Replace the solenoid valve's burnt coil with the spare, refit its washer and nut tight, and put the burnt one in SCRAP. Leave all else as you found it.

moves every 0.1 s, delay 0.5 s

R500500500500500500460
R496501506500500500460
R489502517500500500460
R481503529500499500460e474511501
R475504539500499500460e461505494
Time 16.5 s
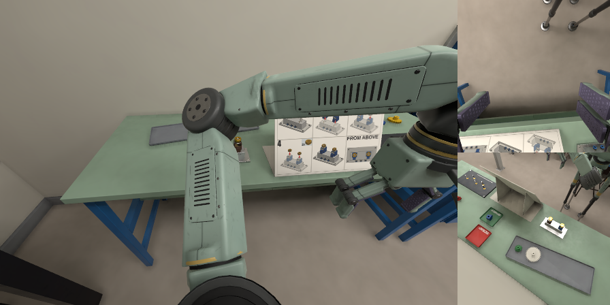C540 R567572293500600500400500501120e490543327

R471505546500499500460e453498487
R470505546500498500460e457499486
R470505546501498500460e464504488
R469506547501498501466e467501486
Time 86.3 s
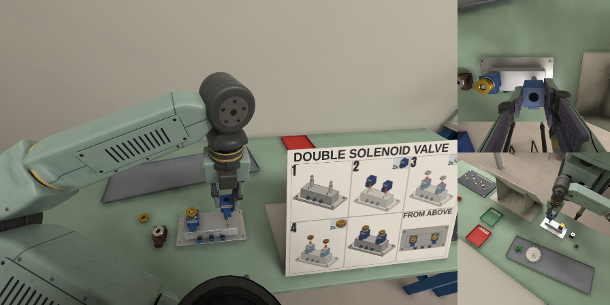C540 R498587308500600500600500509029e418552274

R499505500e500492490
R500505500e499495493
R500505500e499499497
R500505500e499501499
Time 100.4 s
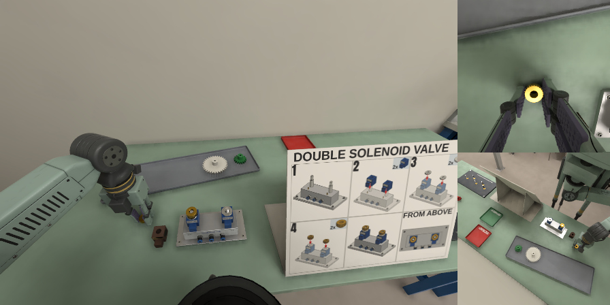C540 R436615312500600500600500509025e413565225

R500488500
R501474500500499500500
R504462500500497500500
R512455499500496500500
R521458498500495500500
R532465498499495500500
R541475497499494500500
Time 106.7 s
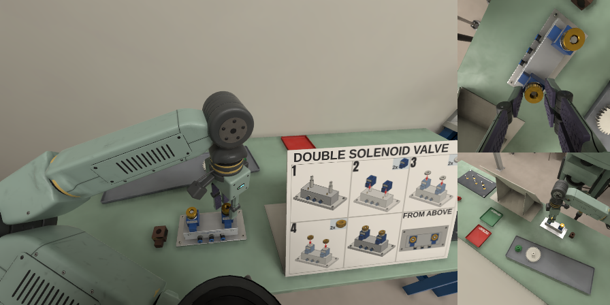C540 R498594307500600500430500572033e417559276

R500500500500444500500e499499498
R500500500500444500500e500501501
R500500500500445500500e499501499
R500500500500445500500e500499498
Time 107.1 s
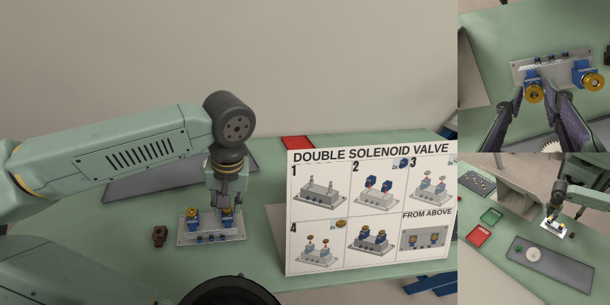C540 R498593307500600500401500488033e419544265

R500500500500443500500e500501500
R500500500500445500500e499503501
R500500500500444500500e499501499
R500500500500445500500e500500499
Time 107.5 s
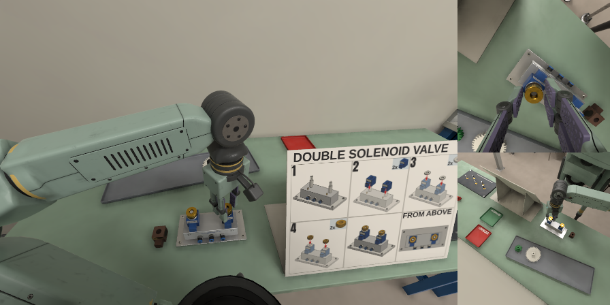C540 R498594307500600499441500419033e419544265

R500500500500444500500e499502501
R500500500500445500500e500499499
R500500500500444500500e500498498
R499500499500444501500e499501500
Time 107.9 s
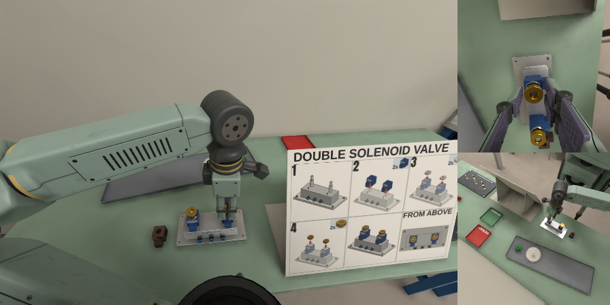C540 R498593307500600500520499402033e419544264

R499500500500444500500e501500500
R500500500500445500500e500499499
R500499500500456500500e501498500
R500500500500470500488e499505504
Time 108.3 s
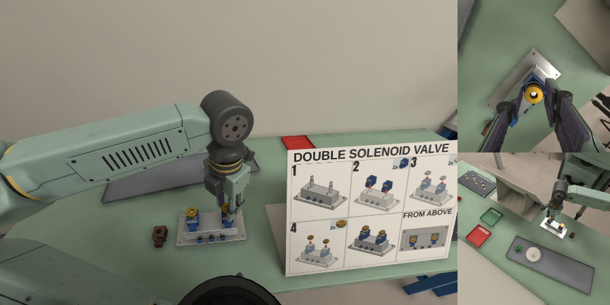C540 R498593307501600500586499449033e419543264

R500500500500496500500
R500500500500522500500e495522518
R500500500500541500500
R500500500500552500500e498521518
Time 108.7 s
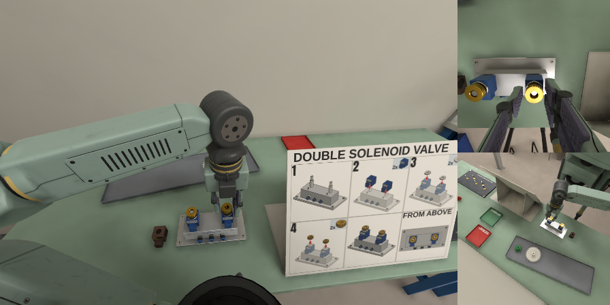C540 R498593307500600500597500523033e419543264

R500500500500555500500e500506505
R501500500500556500500e500502502
R501500500500556500500e500500501
R501500500500555500500e500496498
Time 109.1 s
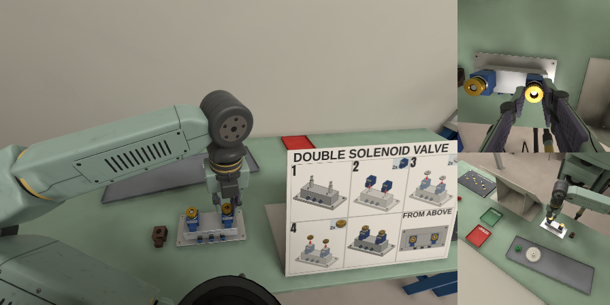C540 R498593307500600500600500501026e417552271

R501500500500556500500e499500500
R501500500500556500500e500501501
R501500500500557500500e500502502
R501500500500556500500e500501502
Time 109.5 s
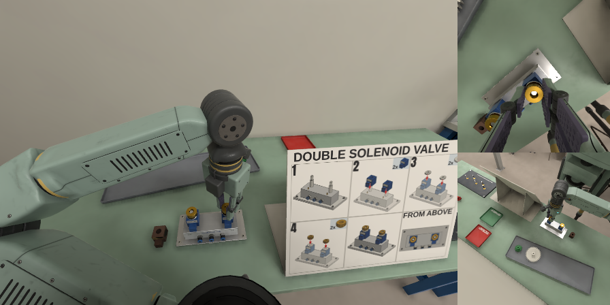C540 R498593307500600500569500427025e417554272

R501500500500556500500e500499500
R501500500500557500500e499500500
R500500500500555500500e500499499
R500500500500556500500e500497497
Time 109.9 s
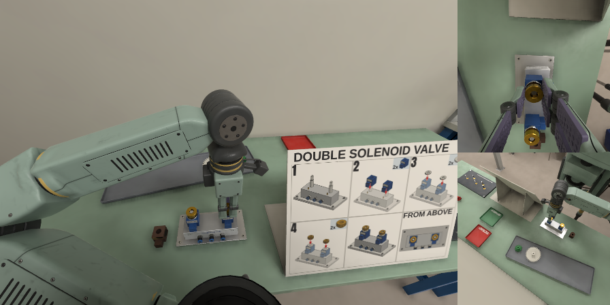C540 R498593308500600500492500400025e417554273

R500500500500556500500e501500501
R500500500500556500500e501501502
R500500500500556500500e500502502
R500500500500556500500e500501501
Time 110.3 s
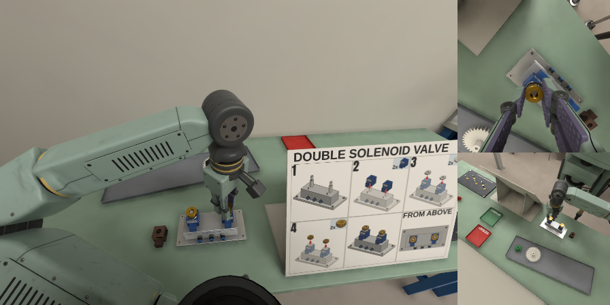C540 R498593308500600500421500438025e417554273

R500500500500555500500e500512510
R500500500500554500500
R500500500500546500500e502528523
R500500500500531500500
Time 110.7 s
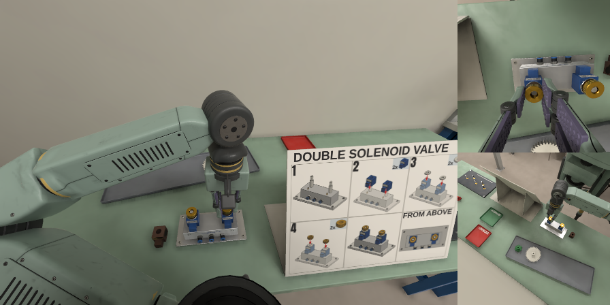C540 R498593307500600500402500517025e417554273

R500500501500516500500
R500500501500506500500
hold
hold
